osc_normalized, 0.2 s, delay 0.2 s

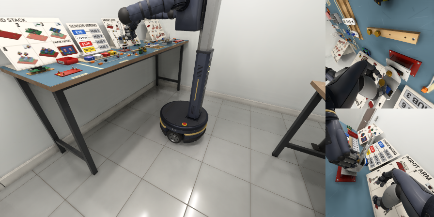R 706 -53 983, 15 21 -97, 55 79 26, 33, tips 15 23 124, 24 71 125, 7 71 125, -10 40 66, -21 39 59. L 650 88 957, 90 21 -38, 0 88 48, 14, tips 14 -26 124, 16 -67 125, 7 -43 73, -10 -41 63, -22 -40 57. Base. Camera -370 1202 1127, 39 -73 -55, -88 -48 2

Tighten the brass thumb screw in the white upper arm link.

[0.000, -0.004, 0.002, 0.000, 0.000, 0.000, 0.32, 0.000, 0.000, 0.000, 0.000, 0.000, 0.000, 0.000, 0.000, 0.000, 0.000, 0.000, 0.000, 0.000, 0.000, 0.000, -0.005, 0.001, 0.001, -0.704, 0.005, -0.009, 0.79, 0.002, -0.033, 0.004, -0.004, 0.021, 0.000, 0.000, 0.000, 0.000, 0.000, 0.006, 0.007, 0.000, 0.000, 0.000, 0.000, 0.000, 0.000]
